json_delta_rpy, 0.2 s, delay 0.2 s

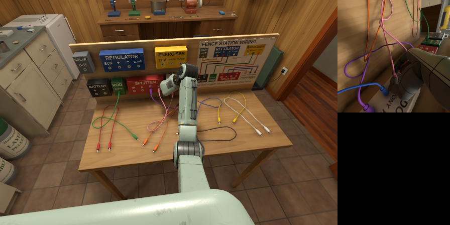R 147 770 103, 28 70 -66, -92 0 -39, 0, tips 21 42 128, 26 68 131, 8 54 75, -14 52 67. Base. Head 83 48. Camera 40 79 682, 8 66 -74, 99 -12 0

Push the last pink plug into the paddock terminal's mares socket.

{"arm": {"grip": 0.04, "thumb": {"thumb_x": -0.1, "thumb_y": -3.0, "thumb_z": 0.5}, "index": {"index_x": -1.1, "index_y": 2.9, "index_z": 0.6}}}
